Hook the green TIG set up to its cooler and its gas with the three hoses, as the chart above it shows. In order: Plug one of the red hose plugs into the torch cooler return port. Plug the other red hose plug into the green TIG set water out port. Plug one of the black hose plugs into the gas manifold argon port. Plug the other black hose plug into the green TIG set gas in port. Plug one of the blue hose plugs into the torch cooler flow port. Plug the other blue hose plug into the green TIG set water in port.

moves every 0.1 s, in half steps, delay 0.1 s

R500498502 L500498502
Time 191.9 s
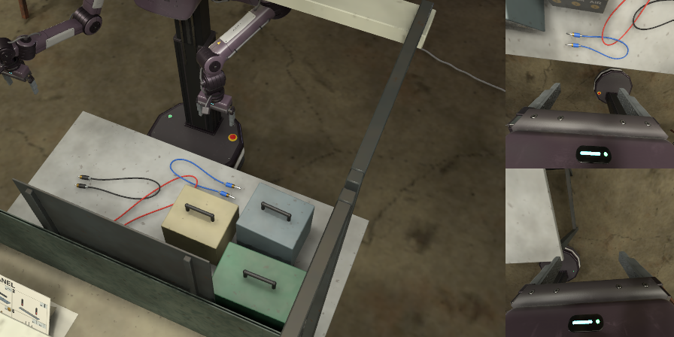C557 R278951637500600501408500538110e340918698 L472926579501600500408500539110e523826625

E501490
E505464
E508434
E511413
E511413
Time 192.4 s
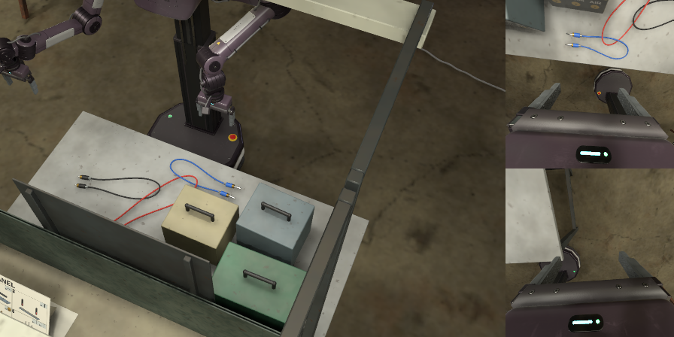C557 R277951637500600501408500538110e340918698 L472926579501600501408500539110e523826624

E508435
hold
hold
hold
hold
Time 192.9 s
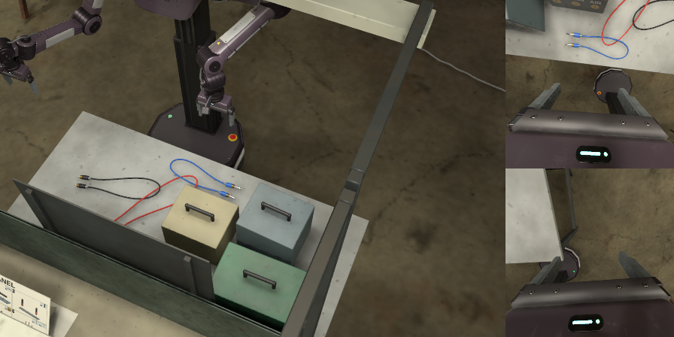C557 R277951637500600501408500538110e340918698 L472926579500600501408500539110e523826624

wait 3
B500502500
B500507500
B500513500
L506500502 B500520500
R508496500 B500527500
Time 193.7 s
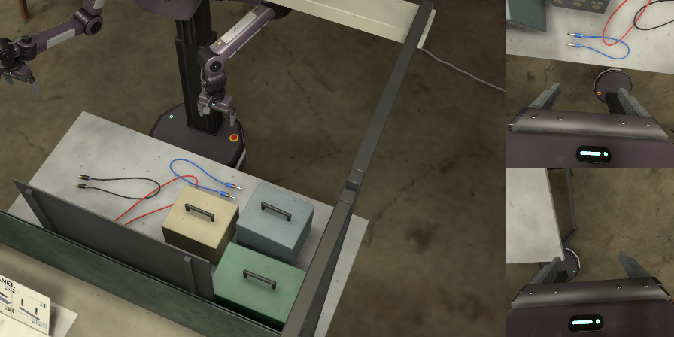C557 R280952636500600501408500538110e345918696 L474926578501600500408501539110e528826622

B500533500
B500539499
B500544499
B500548499
B500552500
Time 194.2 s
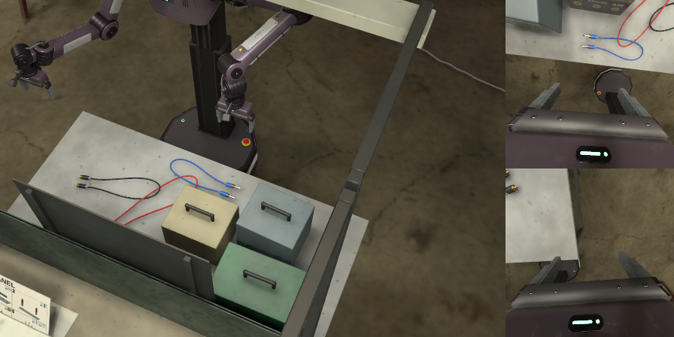C557 R300951628500600501408500539110e366918688 L494926569501600500408500539110e548826614

B500556500
B500558499
B500560499
B500562500
B500563500
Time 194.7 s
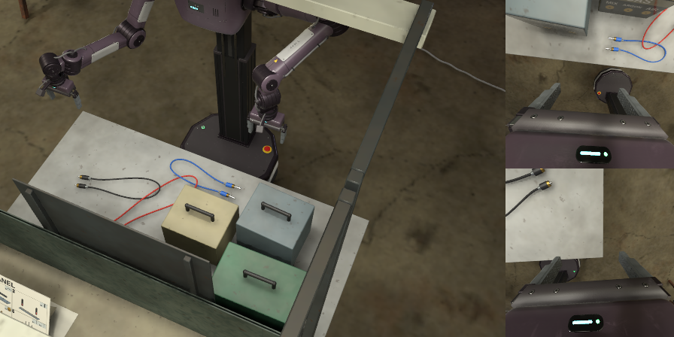C557 R329951616500600501408500539110e395918675 L523926557501600501408500539110e578826601

B500563499
B500562499
B500560499
B500558499
B500555499
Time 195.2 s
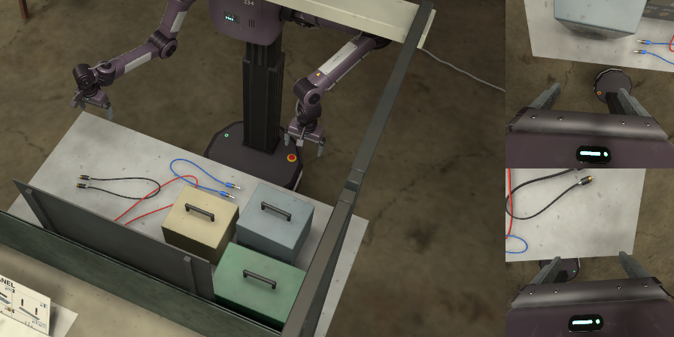C557 R361951603500600501408500539110e427918662 L555926543500600501408500539110e609826587

B500551500
B500547500
B500542500
B500537499
B500531500
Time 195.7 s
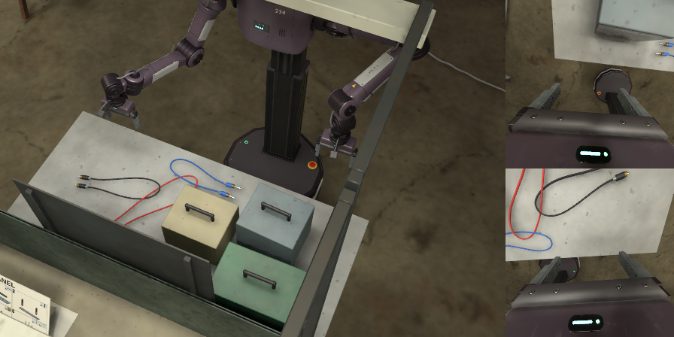C557 R385951593500600501408500539110e449918653 L579926533500600501408500540110e632826577

B500525500
B500518500
B500512499
B500506500
hold
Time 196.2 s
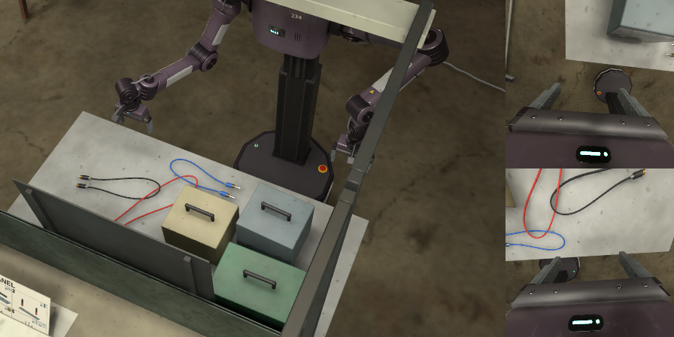C557 R395951589500600501408500539110e458918649 L589926529500600501408500540110e640826574

hold
hold
hold
hold
hold
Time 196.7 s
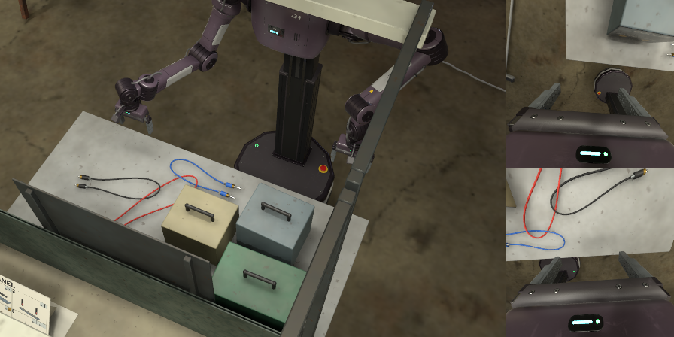C557 R394951589500600501408500539110e458918649 L588926529501600501408500540110e640826574

E487514
E463539
E438565
E429575
E441562
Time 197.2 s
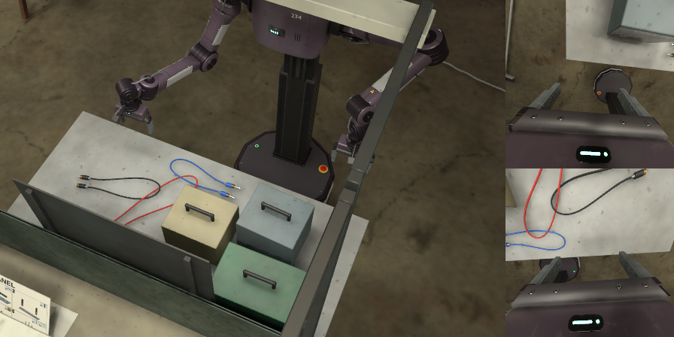C557 R395951589500600501408500539110e458918649 L588926529500600501408500540110e640826574

hold
hold
hold
hold
hold
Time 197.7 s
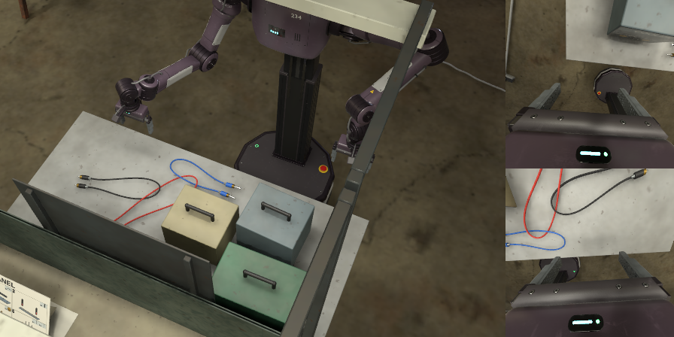C557 R395951589500600501408500539110e458918649 L588926529500600501408500540110e640826574

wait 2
B502497500
B509490500
B518481501
B526472502
B533464502
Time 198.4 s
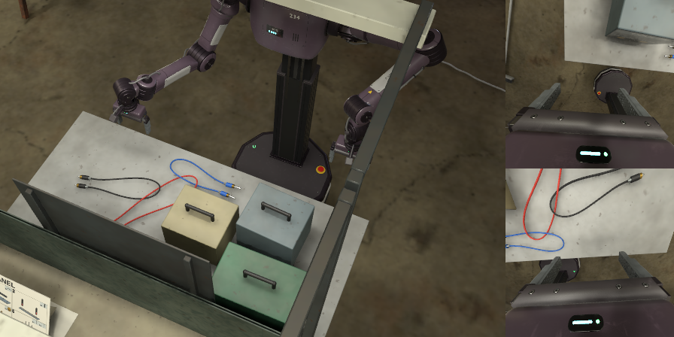C557 R389950586499600500408499539110e448917645 L583926527500600500408500539110e630826570

B538458501
B541455502
B541455502
B539457502
B535462502
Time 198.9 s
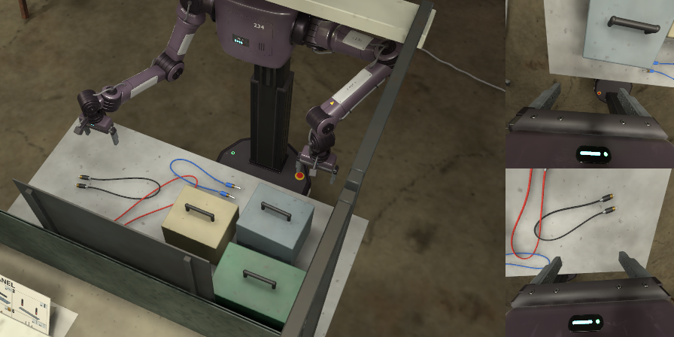C557 R357952574500600501408500538110e418918634 L551926516501600501408500539110e601826561

B529469502
B522476501
B513486500
hold
hold
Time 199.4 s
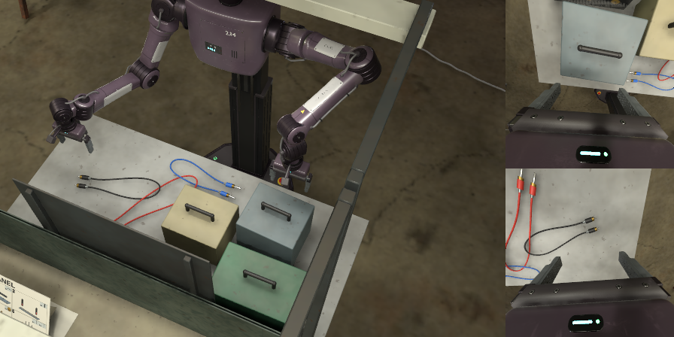C557 R340952567501600501407500538110e404918629 L534926510501600501408501538110e588826556

hold
hold
hold
hold
hold
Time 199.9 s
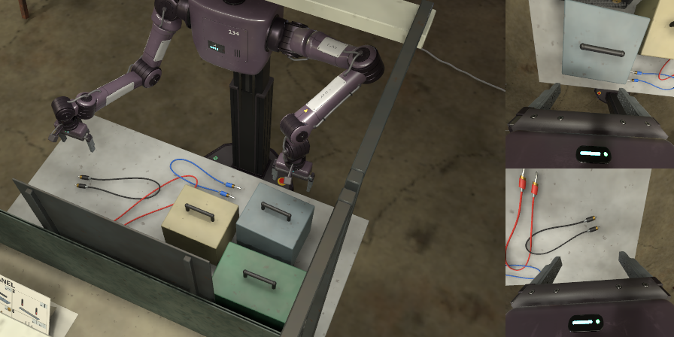C557 R342951568500600501407500538110e404918628 L537926510500600501408500538110e587826556

hold
hold
hold
hold
R500506500e498504494 L498498501e494502496
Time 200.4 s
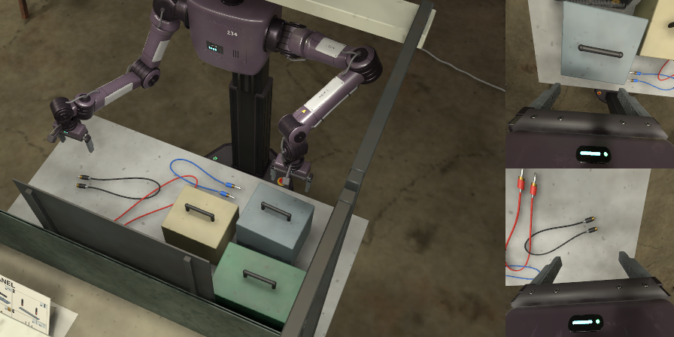C557 R342951568500600501407500538110e404918629 L536926510500600500408500538110e587826556

R498516501e498512494 L498496501e496508499
R499524503e499522496 Le497514503
R501526504e497528497 Le498520505
R501530504e497532497 Le498524505
R501532502e498534494 L501498504e497524503
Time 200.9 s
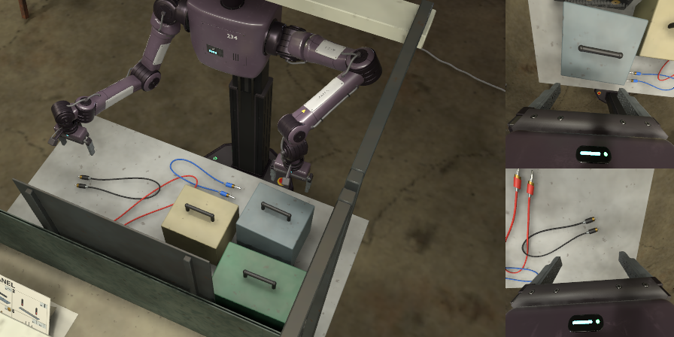C557 R342957568500600501407500538110e404925629 L536926510500600500408500538110e588831558

R501534502e498532494 Le495522504
R501530502e499530496 Le494520502
R499524503e499524496 Le494516500
R501518502 L501500502
Re497506497 Le493504498
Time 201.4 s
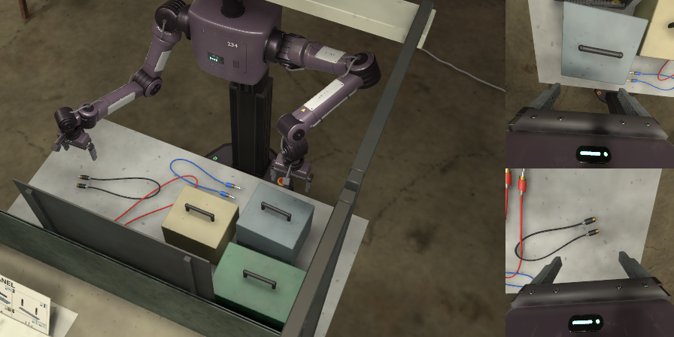C557 R342965568500600501407500538110e404932628 L536926510500600500408500538110e589836559

R501502504 L501500504
hold
hold
hold
hold
hold
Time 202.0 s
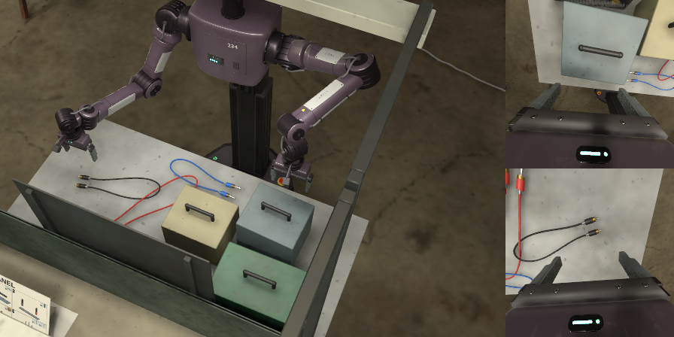C557 R342966568500600501407500538110e404933629 L536926510500600501408500538110e589837560

hold
R515498484496504501494e494496496
R533500462493508505483
R548502444490512508500
R559506434486514509472e521504482
R559512429486516509500
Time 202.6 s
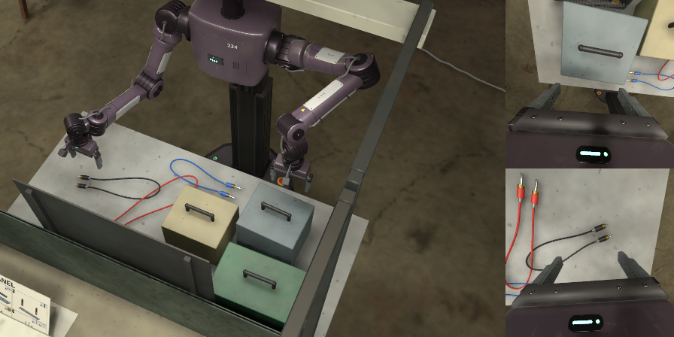C557 R351967556495600493411498546091e407933627 L536926510501600501408500538110e589837560

R553516430486516509480
R548516432486516509500
R545516430484516510489
R539520433484516510500
R537526433484516510490
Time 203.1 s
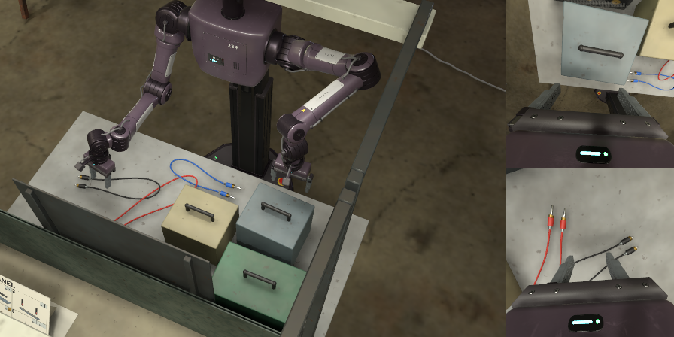C557 R365972536484597482420498560060e416934620 L536926510500600501408500538110e589837560

R538526435484516510500
R538524440486516509492
R534528441486516509500
R529536440486516509494
R526544442489516510500
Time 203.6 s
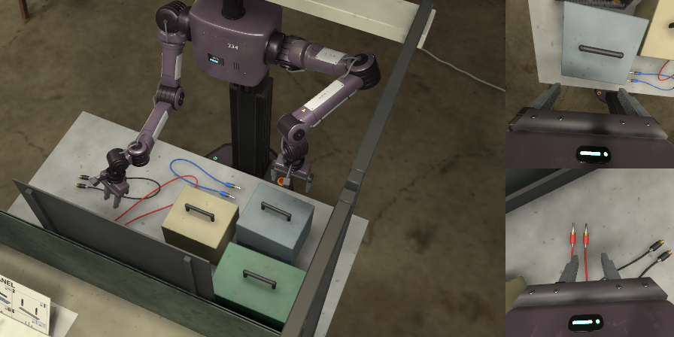C557 R374981518472592473430499572036e429931610 L536926510500600501408500538110e589837560

R525548446491514510500
R517542460492510507500
R508530474493508505500e497484480
R500514489
R498502501498500501503
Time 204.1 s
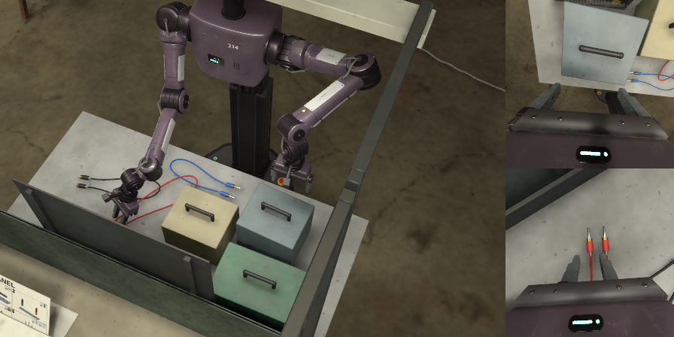C557 R378991508464589471437500578036e432927604 L536926510500600501408500538110e589837560

R499498503
hold
hold
R499500504500500500503
R499498504500500500495
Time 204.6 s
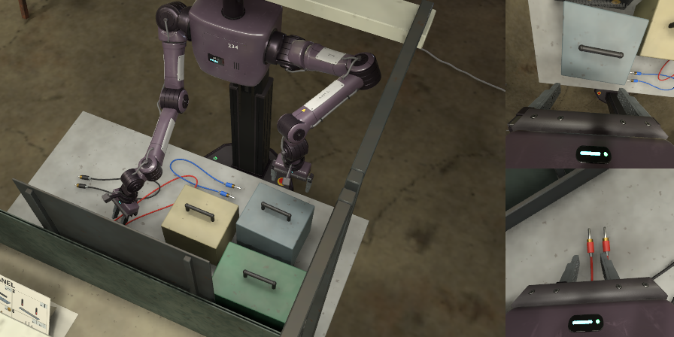C557 R378991508464589471437500578039e432927604 L536926510500600501408500538110e589837560

hold
R499498503
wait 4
R498498505
R496496508
hold
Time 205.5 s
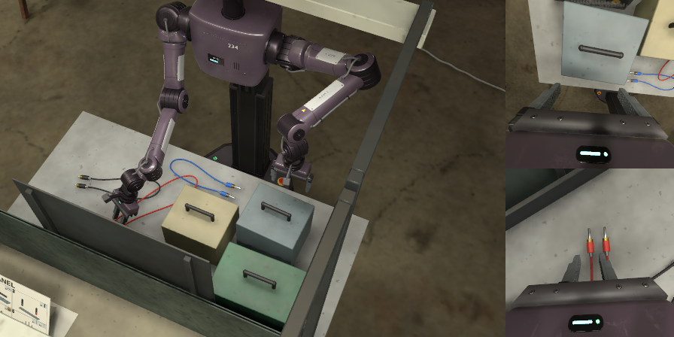C557 R378990508464589471437500578034e432927604 L536926510500600501408500538110e589837560

hold
hold
R487524492500502500500
R474548482500502500503
R472556481500502500500
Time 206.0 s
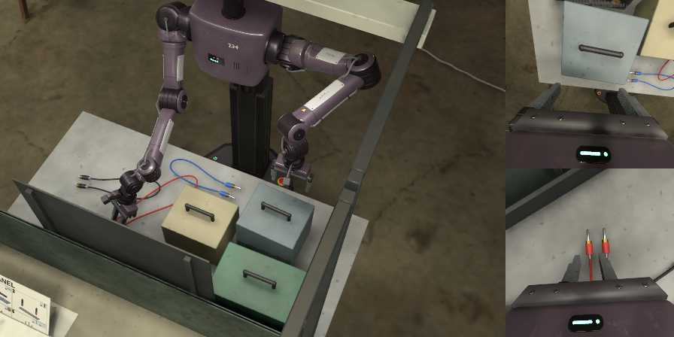C557 R375996506463589472438499578034e429924600 L536926510500600500408500538110e589837560

R474552482
R481534490498500501496
R494510500
hold
R503496508499500498506
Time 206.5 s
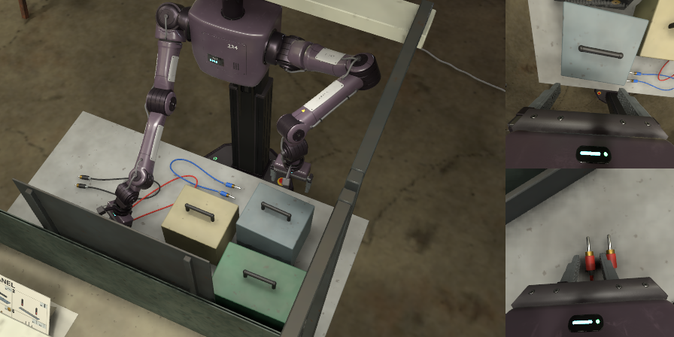C557 R372999503463588471438500579033e422916594 L536926510500600501408500538110e589837560

hold
hold
R498498505
hold
hold
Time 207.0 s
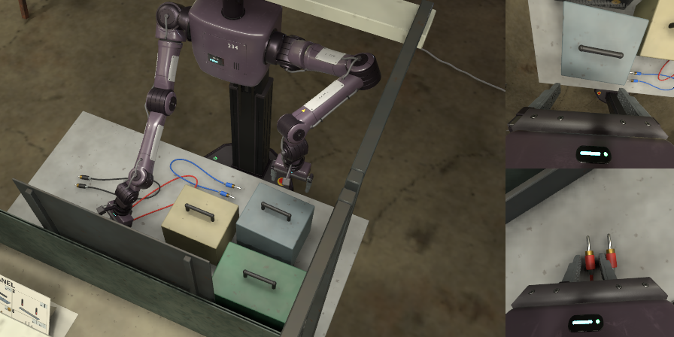C557 R371999503464589471438500579033e422916593 L536926510500600501408500538110e589837560

R502498506
R502500506
R500502506
R500504506
R500498506
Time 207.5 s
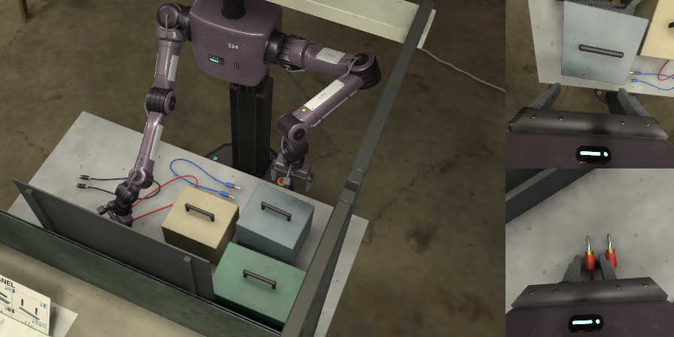C557 R372999503463588471438500579033e421915593 L536926510500600500408500538110e589837560

hold
hold
hold
hold
hold
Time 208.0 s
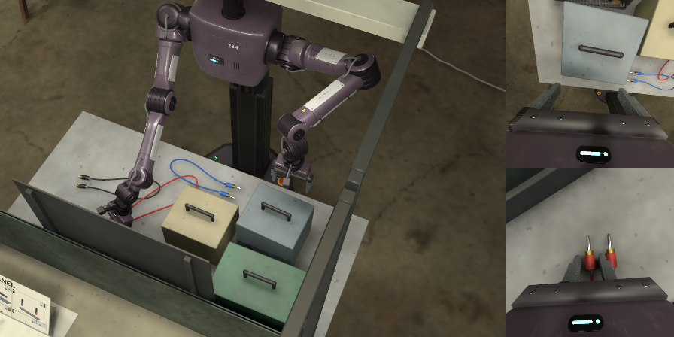C557 R372999503463589471438500579033e422916593 L536926510500600501408500538110e589837560

R500484506
R500474506
R500478506
hold
hold
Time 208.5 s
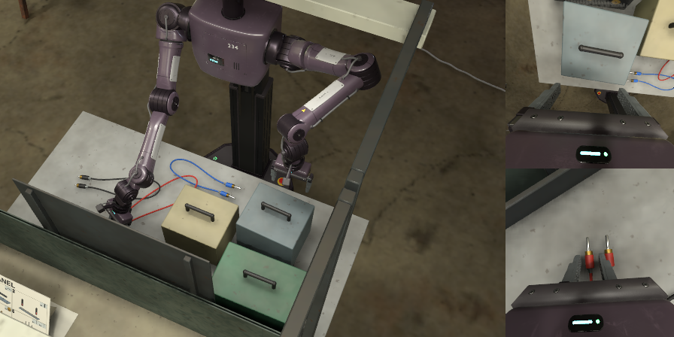C557 R372999503464589471438500579033e424919595 L536926510500600501408500538110e589837560

hold
hold
hold
R501496504
hold
hold
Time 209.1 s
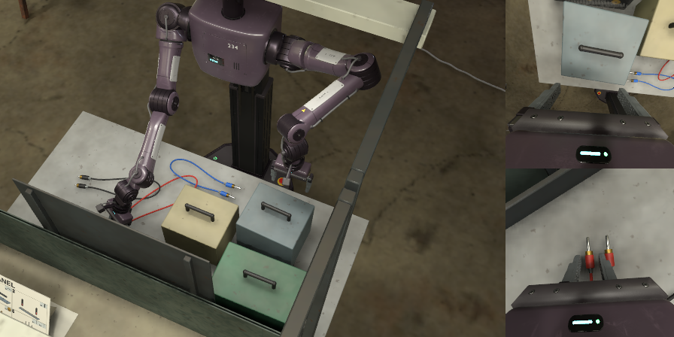C557 R372999503463589471438500579033e424918595 L536926510500600501408500538110e589837560

hold
R500502506
R500506506
R500510506
R499508504
R500506506
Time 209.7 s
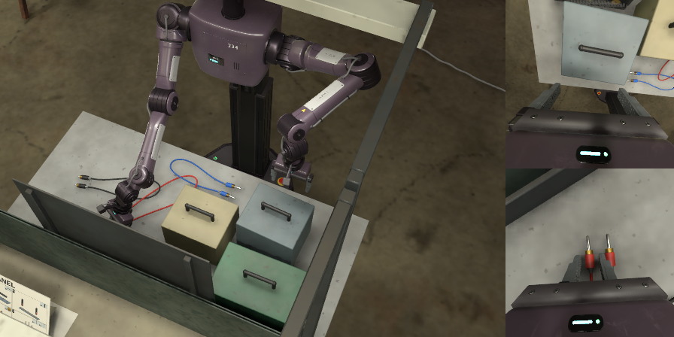C557 R372999503463589471438500579033e423917594 L536926510500600501408500538110e589837560

hold
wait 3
R500496506500500500467
hold
hold
R499498504
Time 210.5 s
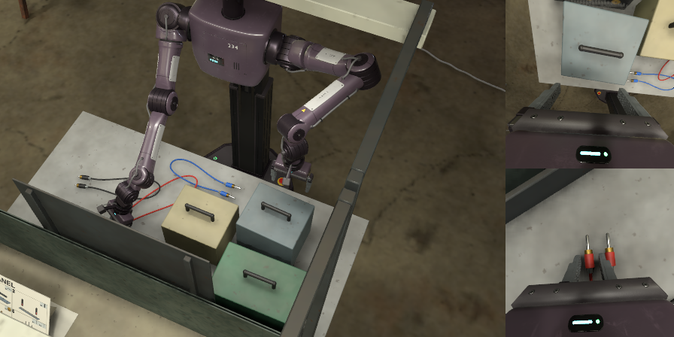C557 R372999503463589471438500579026e423917595 L536926510500600501408500538110e589837560

hold
hold
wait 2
R500474506498498501500
R501450508499496503500
R503432514499496503500
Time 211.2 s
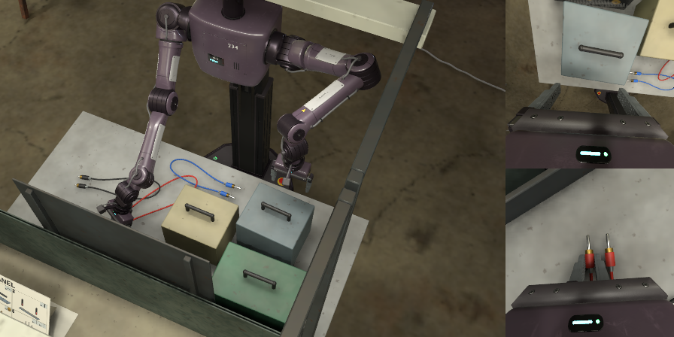C557 R372999504463588471437500578016e426921598 L536926510500600501408500538110e589837560

R504420516499494503500
R509422518496490501500
R512428521497486503500
R518430527497484503500
R525430533497484503500
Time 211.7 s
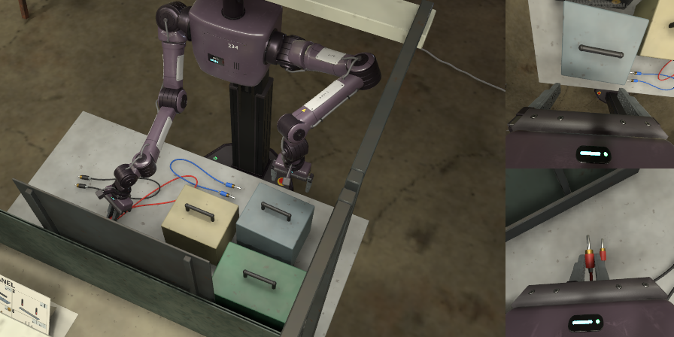C557 R374980508464586465430500572016e431930608 L536926510500600501408500538110e589837560

R534434541495484504500
R540436545495484504500
R540436547498484505500
R541436549497484503500
R539440550497484503500
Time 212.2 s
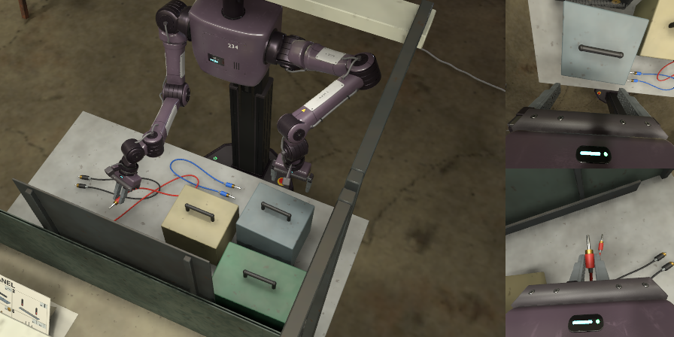C557 R385961519467583456420500560016e430937623 L536926510500600501408500538110e589837560

R537444548495482504500
R536446546493480505500
R537448544491476503500
R540448545489474504500
R543446548488476507500
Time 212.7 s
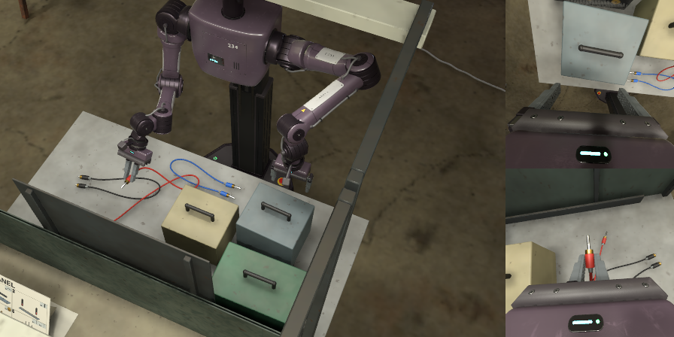C557 R396946531474579444410501543016e427941637 L536926510500600501408500538110e588837559

R546444549488476507500
R545448547489476504500
R537460538492480503500
R525474527494486502500
R512488515
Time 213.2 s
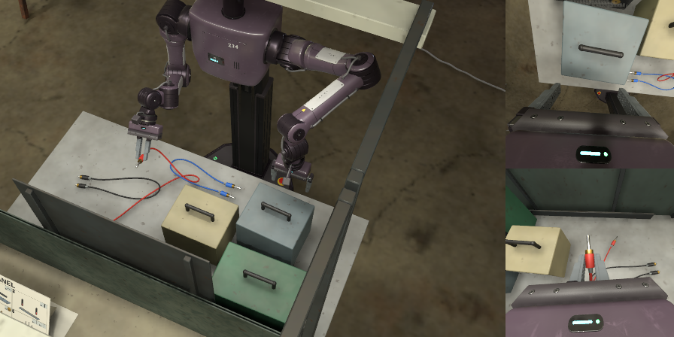C557 R407933543484571432403500523016e433942649 L536926510500600501408500538110e588837559

hold
hold
hold
hold
R499498504
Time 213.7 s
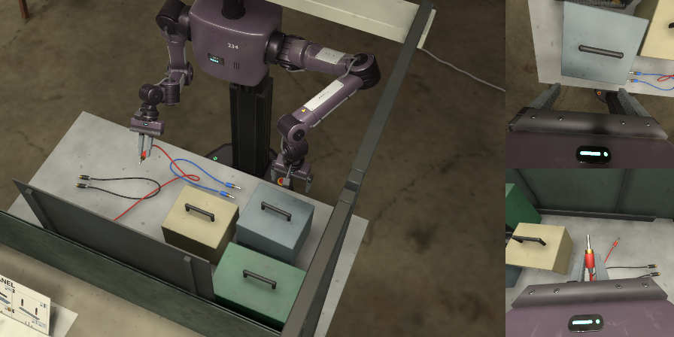C557 R408933544485571431402500522016e433942649 L536926510500600501408500538110e588837559

B499502500
B498507500
B496514500
B493522500
B490530499
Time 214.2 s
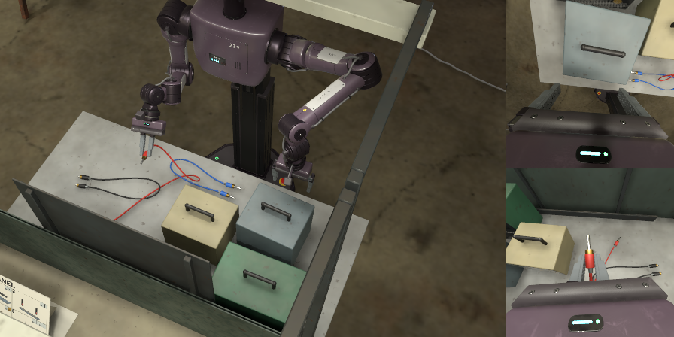C557 R412933544485571431402500522016e439942649 L539926510501600500408501538110e594837559

B488537499
B487543499
B485547500
B483551500
B483554499
